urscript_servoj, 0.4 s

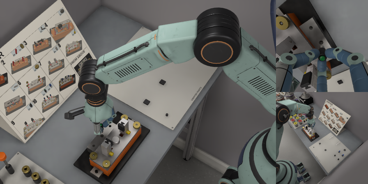R joints -27 35 87 -5 53 91, 491 250 100, 0 -1 -100, 47 -88 1, 11, tips 0 -13 146, 13 7 146, -11 6 147. Torso joints 287. Base. Camera 47 704 1153, 32 -49 -81, -83 -56 0
servoj([-0.4665, 0.6093, 1.5097, -0.0786, 0.9165, 1.5915])
rq_move(235)
set_thumb([0.000, -0.013, 0.146])
set_index([0.013, 0.007, 0.146])
set_middle([-0.011, 0.006, 0.147])
set_torso([0.287])
set_base([0.000, 0.000, 0.0000])

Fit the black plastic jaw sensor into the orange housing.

servoj([-0.4663, 0.6353, 1.5170, -0.0699, 0.8799, 1.5701])
rq_move(255)
set_thumb([0.000, -0.008, 0.144])
set_index([0.007, 0.004, 0.143])
set_middle([-0.003, 0.002, 0.142])
